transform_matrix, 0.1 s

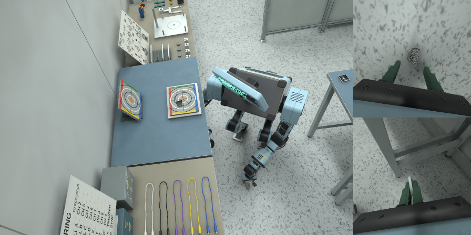R 580 -210 283, 67 2 -74, 27 -94 21, 5. L 444 110 77, 0 0 -100, 53 -85 0, 60. Base. Camera 1292 280 2158, -45 -38 -80, -47 87 -15
right matrix: 0.695 0.268 0.667 0.580 0.340 -0.940 0.023 -0.210 0.634 0.211 -0.744 0.283; gripper: 0.005
left matrix: 0.848 0.529 -0.002 0.444 0.529 -0.848 0.004 0.110 0.000 -0.004 -1.000 0.077; gripper: 0.060
base: 0.000 0.000 0.000

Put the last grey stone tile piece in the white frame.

right matrix: 0.695 0.268 0.668 0.580 0.340 -0.940 0.023 -0.210 0.634 0.211 -0.744 0.283; gripper: 0.000
left matrix: 0.837 0.548 -0.003 0.448 0.548 -0.837 0.004 0.111 0.000 -0.005 -1.000 0.053
